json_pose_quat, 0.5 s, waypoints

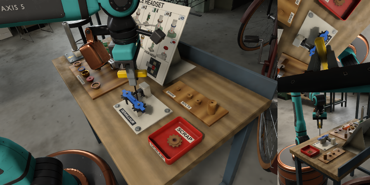R 478 17 974, -1 0 -100, -37 -93 0, 15. Camera 444 -429 1291, 7 77 -64, 96 -22 -15
{"arm": {"position": [0.478, 0.017, 0.974], "rotation": [0.001, -0.982, 0.187, 0.007], "gripper": 0.015}}

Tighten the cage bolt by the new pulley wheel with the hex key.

{"arm": {"position": [0.478, 0.018, 0.968], "rotation": [0.001, -0.983, 0.185, 0.008], "gripper": 0.000}}
